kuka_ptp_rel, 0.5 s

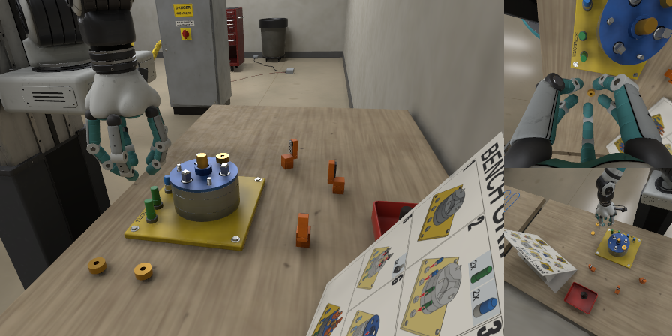R joints 42 10 133 1 37 1, 341 -252 151, 1 0 -100, 72 -69 0, 35, tips 0 -26 147, 24 -8 146, 15 20 147, -15 20 147, -24 -8 147. Torso joints 755. Base. Camera 626 -697 392, -19 87 -46, 98 20 -4

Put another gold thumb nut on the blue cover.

PTP_REL {A1 8.68, A2 4.06, A3 -2.67, A4 0.02, A5 -1.18, A6 -55.94}
GRIP(35.1)
